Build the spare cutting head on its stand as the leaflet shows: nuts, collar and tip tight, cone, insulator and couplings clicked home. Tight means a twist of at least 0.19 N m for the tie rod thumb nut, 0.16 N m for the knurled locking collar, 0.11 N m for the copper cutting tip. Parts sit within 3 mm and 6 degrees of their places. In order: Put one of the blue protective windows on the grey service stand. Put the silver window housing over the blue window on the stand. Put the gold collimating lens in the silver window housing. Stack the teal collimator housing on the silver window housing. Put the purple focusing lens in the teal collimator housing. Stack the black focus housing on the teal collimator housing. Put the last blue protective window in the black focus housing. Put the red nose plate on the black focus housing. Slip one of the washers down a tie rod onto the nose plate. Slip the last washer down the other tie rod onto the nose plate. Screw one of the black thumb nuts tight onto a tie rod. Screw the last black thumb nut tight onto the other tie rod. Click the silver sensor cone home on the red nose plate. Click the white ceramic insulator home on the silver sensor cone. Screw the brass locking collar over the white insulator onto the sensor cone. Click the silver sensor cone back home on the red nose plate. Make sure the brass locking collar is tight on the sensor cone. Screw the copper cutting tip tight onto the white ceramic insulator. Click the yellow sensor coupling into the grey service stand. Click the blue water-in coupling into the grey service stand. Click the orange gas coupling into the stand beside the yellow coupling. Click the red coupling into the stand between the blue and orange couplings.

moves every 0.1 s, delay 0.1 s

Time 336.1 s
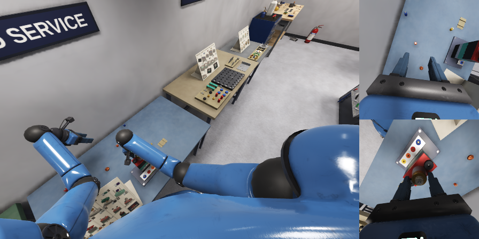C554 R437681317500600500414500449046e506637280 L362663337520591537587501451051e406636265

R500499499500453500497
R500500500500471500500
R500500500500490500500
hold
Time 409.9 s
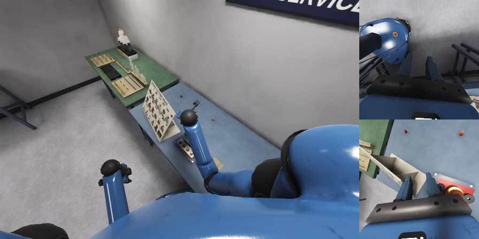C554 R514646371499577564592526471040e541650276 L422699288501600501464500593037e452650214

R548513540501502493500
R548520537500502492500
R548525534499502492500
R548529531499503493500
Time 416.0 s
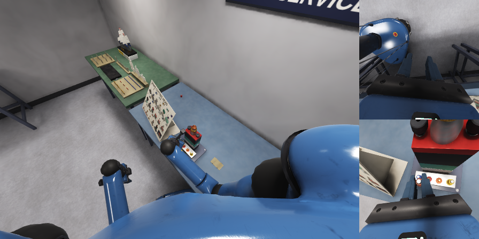C554 R506687343536574556582503443016e546652260 L422699288501600501464500593037e452650214

R511521501503508495500
R506514501501504497500
R502507500
R500503500
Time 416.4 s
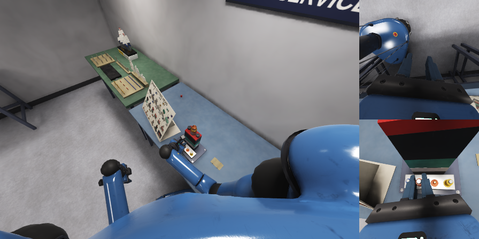C554 R509694344545571555577500437016e544652261 L422699288501600501464500593037e452650214

R500501500500500500500
hold
hold
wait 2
R506500494501500500500
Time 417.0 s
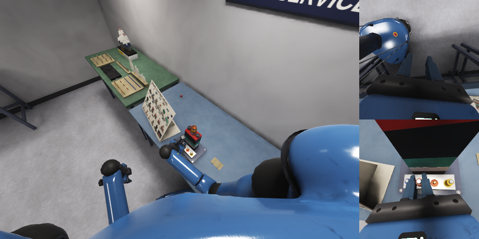C554 R509695344545571555577500437016e544652261 L422699288501600501464500593037e452650214

R513501489
R516504487
R516506488
R512506491
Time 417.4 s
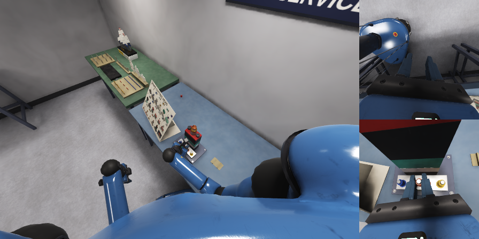C554 R515696339545570555578501437016e551652256 L422699288501600501464500593037e452650214

R507504494
R503503497
R500503500
R500503500
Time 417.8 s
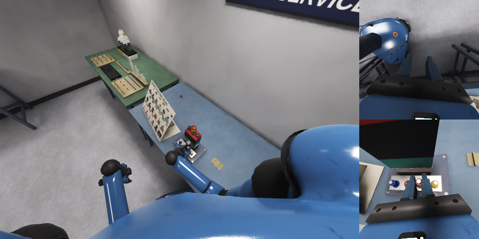C554 R517698337545570555577500437016e553652254 L422699288501600501464500593037e452650214

R500503500
R500504500
R500504500
hold
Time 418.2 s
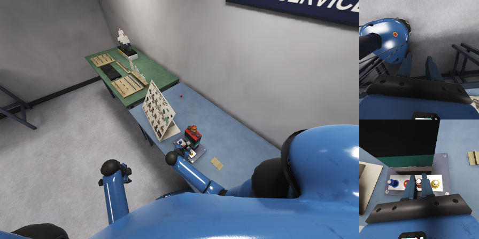C554 R517700337545570555577501437016e552652254 L422699288501600501464500593037e452650214

hold
hold
R500503500
R500506500
R500507500
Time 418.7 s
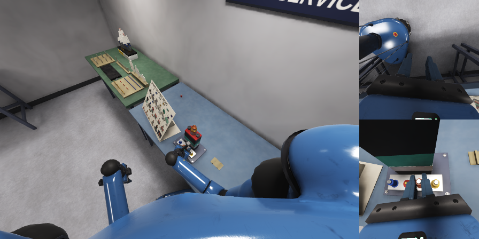C554 R517701337545570556577500437016e552652255 L422699288501600501464500593037e452650215

R500508500
R500509500
R500510500
R500508500
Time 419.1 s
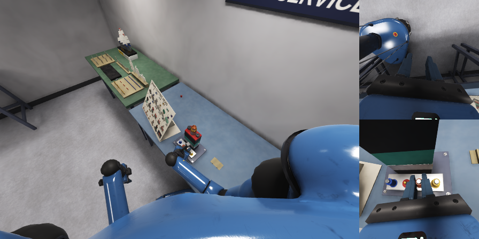C553 R517702337545570556577501437016e552652255 L422699288501600501464500593037e452650215

R500506500
R500503500
R500500500
R500498500
hold
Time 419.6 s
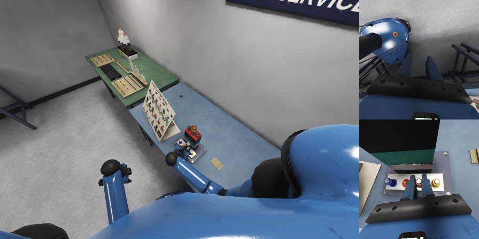C554 R517702337545571555577500437016e552652254 L422699288501600500464500593037e452650214

hold
hold
hold
R500501500
R500505500
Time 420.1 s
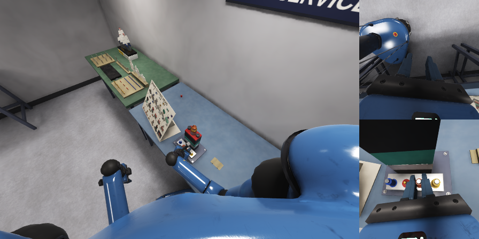C554 R517702337545571555577500437016e552652254 L422699288501600501464500593037e452650214

hold
hold
R500504500
R500502500499500500510
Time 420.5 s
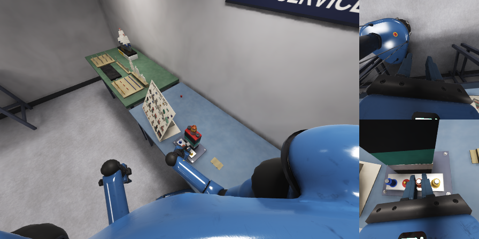C553 R517702337545570556577501437016e552652255 L422699288501600501464500593037e452650215

hold
hold
hold
hold
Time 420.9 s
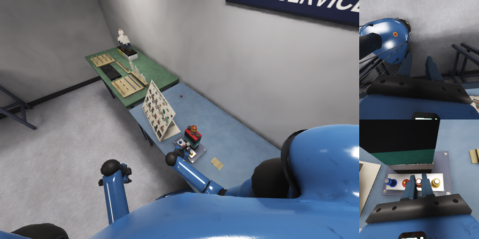C553 R517702337545570555577500437026e552652255 L422699288501600501464500593037e452650215

hold
hold
hold
hold
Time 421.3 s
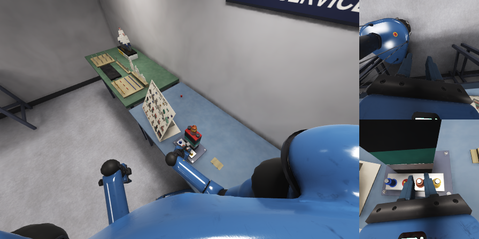C554 R517703337545570555577500437026e552652255 L422699288501600501464500593037e452650214

hold
R494490492 L503494500499502502500
R488477485 L506489501498505505500
R491462486 L511489503498509507500
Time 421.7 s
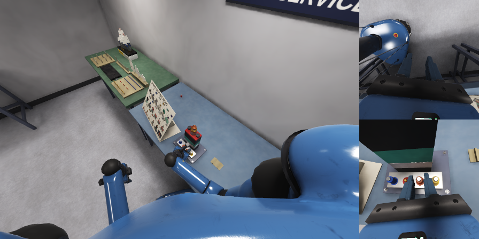C554 R514698334545570555577500437026e553652254 L424697288497600499467500594037e451650214

R498450490 L516492504498511509504
R505444490 L521495505497514512500
R513444490 L524497506497518514506
R526451488 L524499507498518514500
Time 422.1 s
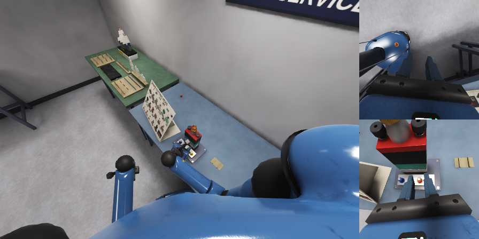C554 R516674329544570555578501437026e554652254 L433694291479598498489500599037e445650213

R538462487 L523502507499516514500
R548483487 L521504506500514512500
R553505488 L518505505501511509500
R547527490 L513506504501508505500
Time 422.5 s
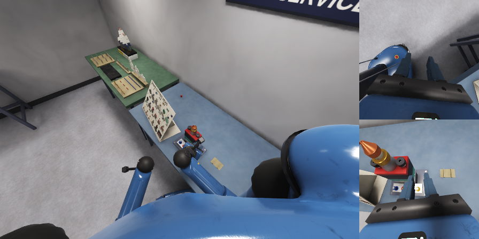C554 R538668323545571555577501437026e567649242 L442696294460591505512500599043e439651216

R536542493500500500500 L507507502500505503500
R524551495 L502505501
R514554497 L500503501
R506545499 L500501501500500500500
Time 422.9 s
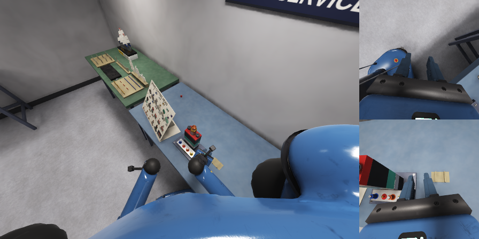C554 R547690321545571555577500437026e574644229 L444698294458591506515500599043e439651217

R502532499 L500500500
R501517500
hold
hold
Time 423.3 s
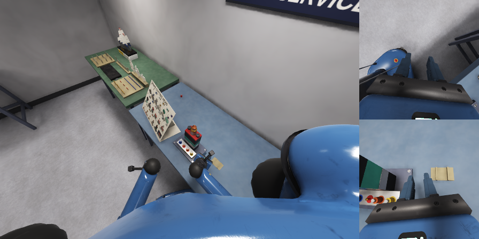C554 R548696321545571555578500437026e574644229 L444698294458590506515500599043e439651216

R500500499
hold
B500501498
B500504493
B500507488
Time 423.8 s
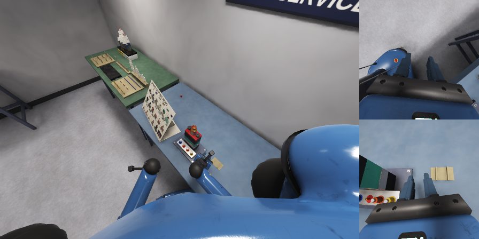C554 R547697321544571555578500437026e573644229 L444698294458590506515500599043e438651217

B500510483
B499513479
B499515474
B500517469
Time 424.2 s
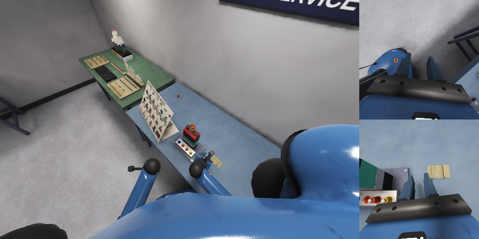C554 R548697321544571555578500437026e573644228 L444698294458590506515500599043e438651217

B500520465
B500523461
B500526456
B500528451
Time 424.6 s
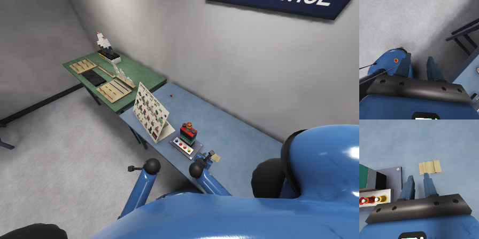C554 R547697321544571555578500437026e573644229 L443698294458590506515500599043e438651216

B500530448
B500532444
B500534441
B500536437
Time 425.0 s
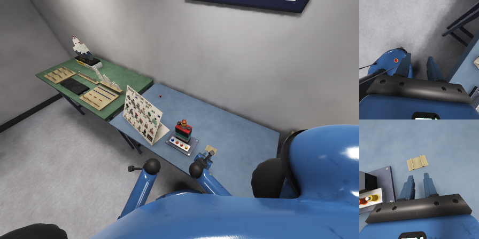C554 R548697321544571555578500437026e572644227 L444698294458590506515500599043e437651218

B500538434
B501540431
B501542428
B501543426
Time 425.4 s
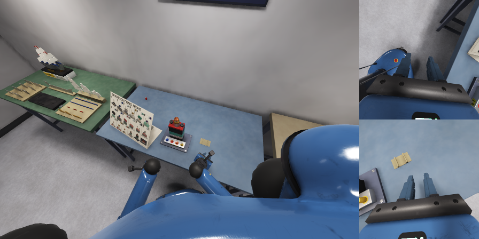C553 R547697321544571555578501437026e571644227 L443698294458590506515500599043e436651218

B501543424
B501545421
B501546420
B501547419
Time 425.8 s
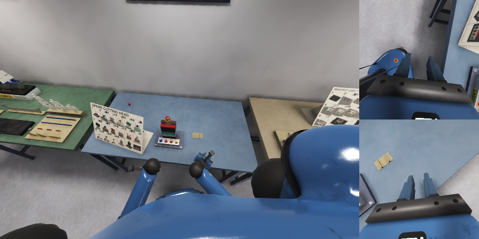C554 R547697321544571555578501437026e573644229 L443698294458590506515500599043e438651217

B501547418
B501548416
B502549415
B502549415
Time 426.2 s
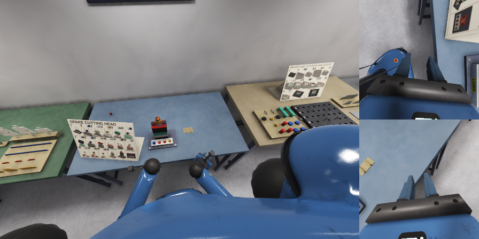C553 R548697321544571555578501437026e571644226 L444698294458590506515500599043e436651218

R499500501 B502548416
B501548416
B501548416
B501548417
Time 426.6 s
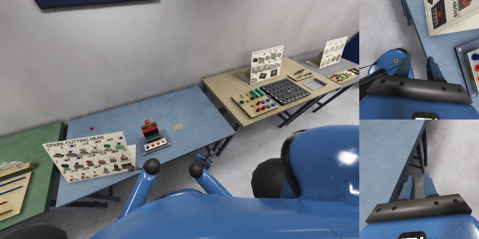C554 R548697321544571555578500437026e571644226 L444698294458590506515500599043e436651218

B501547418
B501546420
B501545421
B501545423
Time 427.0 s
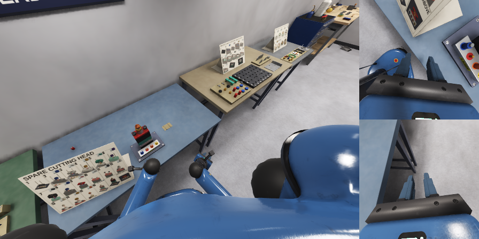C553 R548696321544571555578500437026e572644227 L444698294458590506515500599043e436651218

B501543426
B501541428
B501540430
B500539433
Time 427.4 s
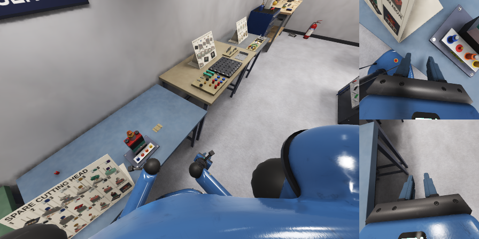C553 R548696321544571555578500437026e574644229 L444698294458590506515500599043e439651217

B500537436
B500534440
B500533443
B500531447
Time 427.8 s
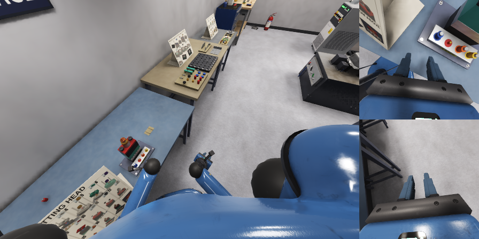C553 R548696321544571555578500437026e574644229 L444698294458590506515500599043e439651217

B500528451
B500525455
B500523459
B500521464
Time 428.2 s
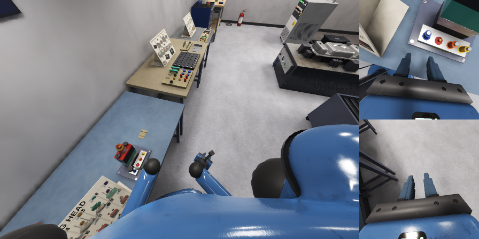C554 R548696321544571555578500437026e573644228 L444698294458591506515500599043e438651217

B499519468
B499516472
B500513477
B500510482
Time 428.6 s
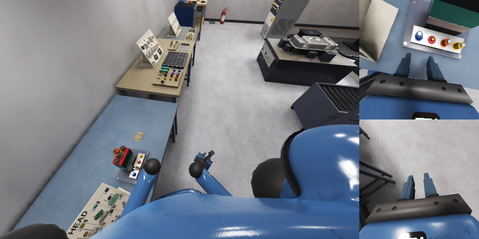C553 R548696321544571555578500437026e574644229 L444698294458591506515500599043e438651217

B500508487
B500505492
hold
hold
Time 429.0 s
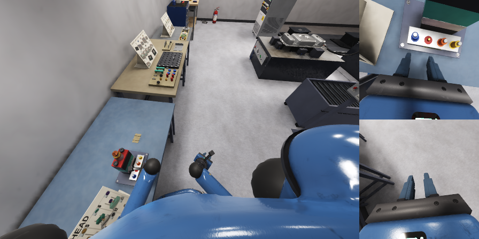C554 R548697321544571555578500437026e574644229 L444698294458591506515500599043e439651216

hold
L501494506501499499500
L501487513503498498500
L500482522505496497500
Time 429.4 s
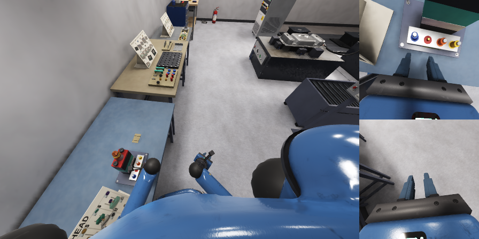C554 R547697321544571555578500437026e574644229 L444696296459591507514499599043e440651218

L500479532507494496500
L498473541509491495500
L494468547511490495500
L489466549512490495500
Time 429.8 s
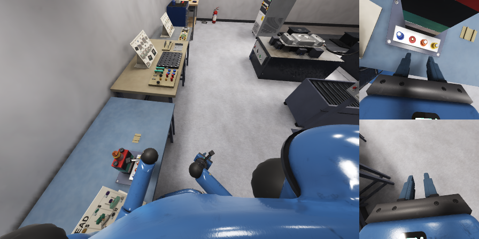C554 R547697321544571555578500437026e574644229 L443684314465592515500484599043e445652231

L484466549511489495500
L479466547511488495500
L475466544510488496500
L470467541509488496500
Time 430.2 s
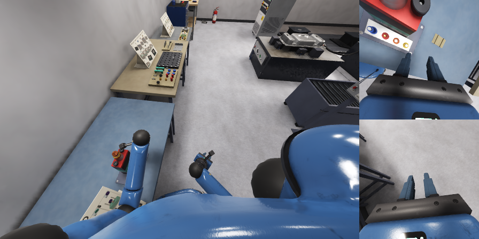C554 R547697321544571555578500437026e574644229 L435670333468592523484471594043e446650250

L465468538509488496500
L460470534508487497500
L456472530506486497500
L451477524504486496500
